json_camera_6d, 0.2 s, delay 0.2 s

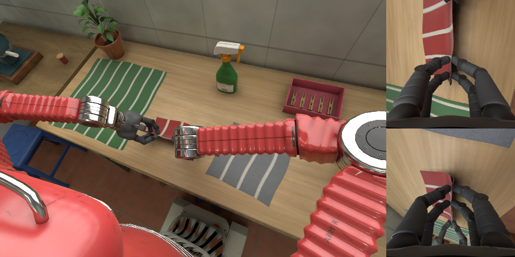R -13 56 713, -2 10 99, -30 95 -10, 0, tips 18 -6 148, 18 10 148, -18 8 149, -18 -8 149. L -150 17 758, 52 26 82, -30 95 -11, 0, tips 19 8 148, 18 -8 149, -18 -8 148, -18 8 148. Camera 687, -16 -45 -88
{"right": {"position": [-0.013, 0.056, 0.713], "rotation": [0.955, 0.298, -0.007, -0.297, 0.950, -0.101], "gripper": 0.000, "thumb": [0.018, -0.006, 0.148], "index": [0.018, 0.010, 0.148], "middle": [-0.018, 0.008, 0.149], "ring": [-0.018, -0.008, 0.149]}, "left": {"position": [-0.150, 0.017, 0.758], "rotation": [0.801, 0.191, -0.568, -0.303, 0.947, -0.110], "gripper": 0.000, "thumb": [0.019, 0.008, 0.148], "index": [0.018, -0.008, 0.149], "middle": [-0.018, -0.008, 0.148], "ring": [-0.018, 0.008, 0.148]}}

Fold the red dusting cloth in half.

{"right": {"position": [-0.017, 0.074, 0.718], "rotation": [0.956, 0.292, -0.012, -0.292, 0.952, -0.090], "gripper": 0.000, "thumb": [0.018, 0.004, 0.143], "index": [0.018, -0.004, 0.143], "middle": [-0.018, -0.008, 0.142], "ring": [-0.018, 0.008, 0.142]}, "left": {"position": [-0.154, 0.036, 0.763], "rotation": [0.802, 0.199, -0.563, -0.301, 0.949, -0.093], "gripper": 0.001, "thumb": [0.018, -0.003, 0.143], "index": [0.018, 0.007, 0.143], "middle": [-0.018, 0.004, 0.142], "ring": [-0.018, -0.004, 0.142]}}
